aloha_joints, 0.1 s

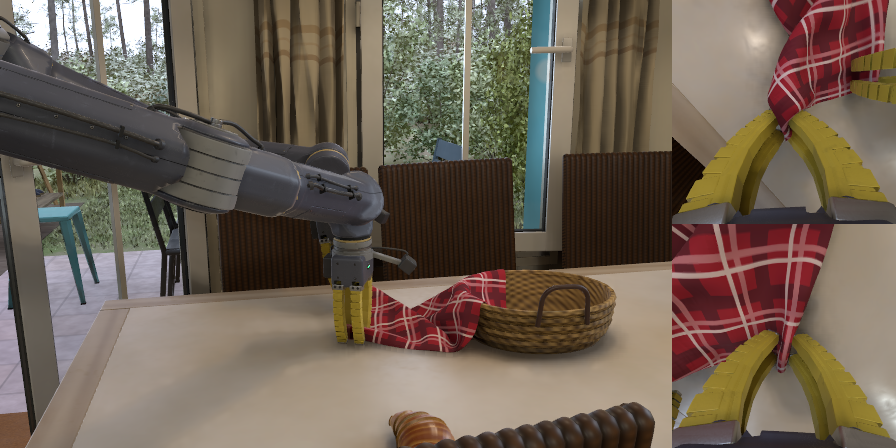R joints 68 -11 -94 40 -130 88 50, 656 126 776, 0 0 -100, -37 -93 0, 14. L joints 55 40 -65 80 -136 87 -13, 666 276 810, 12 -21 -97, -38 -91 15, 0. Camera 503 -939 1225, 11 97 -22, 99 -12 -2
[0.956, 0.697, -1.137, 1.401, -2.366, 1.525, -0.229, 0.00, 1.195, -0.194, -1.640, 0.701, -2.274, 1.544, 0.870, 0.13]

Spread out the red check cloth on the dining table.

[0.954, 0.694, -1.138, 1.404, -2.370, 1.524, -0.222, 0.00, 1.195, -0.200, -1.639, 0.691, -2.272, 1.544, 0.866, 0.07]
